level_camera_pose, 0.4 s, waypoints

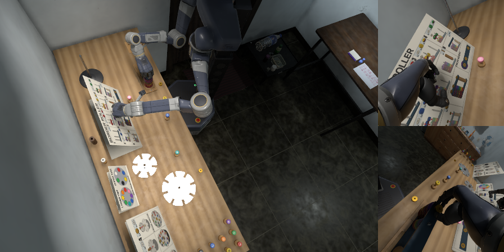R -94 1255 801, 0 100 0, 58 0 -81, 19, tips 15 29 125, 24 63 126, 6 63 126, -9 40 66, -21 39 60. L -209 1219 515, 1 100 2, 93 0 -37, 28, tips 16 -17 107, 16 -77 108, 6 -43 74, -10 -40 66, -21 -39 59. Base. Camera 1393, 12 93 35, 99 -13 0
R476814450500600500558500419019t500500500i500500500m500500500r500500500l500500500 L448805379501600502593500463028t500500500i500500500m500500500r500500500l500500500 B500500500

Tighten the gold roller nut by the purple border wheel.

R477814450500600500512500401001t501514496i499492498m499493497r500500497l500500497 Li500500499l500501500
